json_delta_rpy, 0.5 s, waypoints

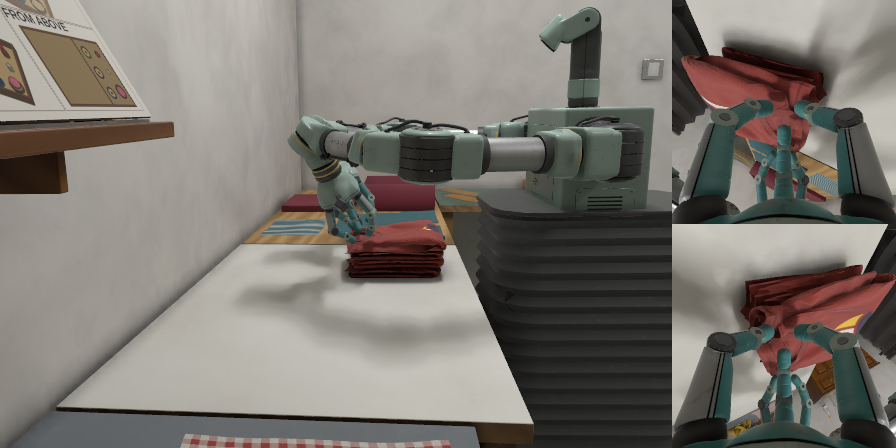R 517 -62 105, -40 27 -87, -72 49 49, 28, tips 0 -22 147, 19 11 146, -19 11 146. L 516 68 104, -40 -28 -87, 71 50 -49, 28, tips 0 22 146, 19 -11 147, -19 -11 146. Base. Camera 501 1302 368, 5 -98 -20, -100 -5 -2

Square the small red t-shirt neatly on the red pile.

{"right": {"position": {"x": -6.4, "y": 2.7, "z": -14.8}, "rotation": {"roll": 0.0, "pitch": 0.1, "yaw": -0.5}, "thumb": {"thumb_x": 0.0, "thumb_y": -0.1, "thumb_z": 0.0}, "index": {"index_x": -0.3, "index_y": -0.1, "index_z": 0.4}, "middle": {"middle_x": 0.6, "middle_y": -0.5, "middle_z": -0.2}}, "left": {"position": {"x": -7.4, "y": 4.5, "z": -14.5}, "rotation": {"roll": 0.2, "pitch": -0.4, "yaw": 0.0}, "index": {"index_x": 0.2, "index_y": 0.0, "index_z": 0.1}, "middle": {"middle_x": 0.1, "middle_y": 0.2, "middle_z": 0.0}}, "base": {"forward": 0.0, "left": 0.1, "turn_left": 0.0}}
